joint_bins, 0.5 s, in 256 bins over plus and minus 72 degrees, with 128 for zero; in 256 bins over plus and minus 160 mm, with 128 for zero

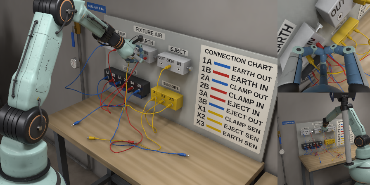R joints -19 19 98 112 -29 65, 640 104 321, 73 -21 -66, -69 -20 -70, 1, tips 0 -8 130, 9 3 133, -9 3 133. Torso joints 280. Base. Camera -397 -860 880, 64 61 -46, 69 -72 0

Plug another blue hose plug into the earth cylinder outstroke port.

128 128 128 128 128 128 39 128 122 130 136 133 130 120 132 130 128 128 128 128
